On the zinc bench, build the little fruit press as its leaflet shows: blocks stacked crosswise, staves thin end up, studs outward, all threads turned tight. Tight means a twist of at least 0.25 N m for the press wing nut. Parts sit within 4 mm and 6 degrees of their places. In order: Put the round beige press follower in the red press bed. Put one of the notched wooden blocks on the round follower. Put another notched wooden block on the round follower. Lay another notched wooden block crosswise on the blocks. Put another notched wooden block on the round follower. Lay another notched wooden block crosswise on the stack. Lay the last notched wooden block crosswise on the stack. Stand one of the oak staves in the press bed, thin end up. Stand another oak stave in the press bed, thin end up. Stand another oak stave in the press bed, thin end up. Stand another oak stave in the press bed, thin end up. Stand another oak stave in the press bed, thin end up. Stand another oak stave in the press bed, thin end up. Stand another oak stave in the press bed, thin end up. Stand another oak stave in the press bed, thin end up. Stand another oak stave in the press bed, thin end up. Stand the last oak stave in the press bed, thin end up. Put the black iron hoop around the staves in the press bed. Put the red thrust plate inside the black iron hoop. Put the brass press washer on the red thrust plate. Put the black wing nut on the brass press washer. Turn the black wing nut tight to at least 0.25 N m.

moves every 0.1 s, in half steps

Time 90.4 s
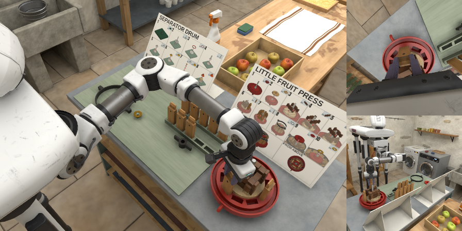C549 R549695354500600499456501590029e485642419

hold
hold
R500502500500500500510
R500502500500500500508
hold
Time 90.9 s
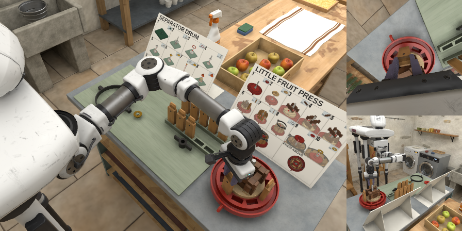C549 R549696354500600499456501590037e485642419

hold
R500496500
R500478500
R501460506
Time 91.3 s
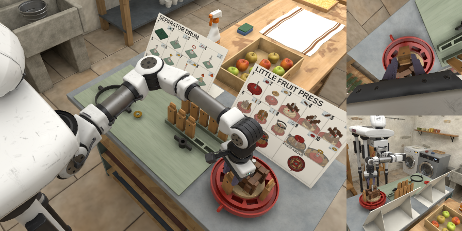C549 R549693355500600499456501590037e485642419

R501452523500498500500
R505452548500496500500
R506466586500488500500
R508482618500480500500
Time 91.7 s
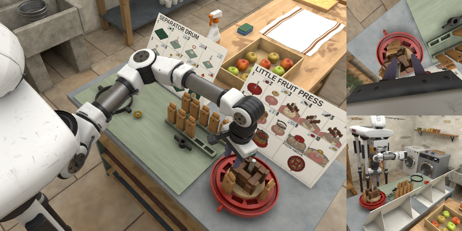C549 R550685368501600499451501587037e480638422

R509494633502478501500
R511498634502478501500
R511504634500476500500
R509508633500476500500
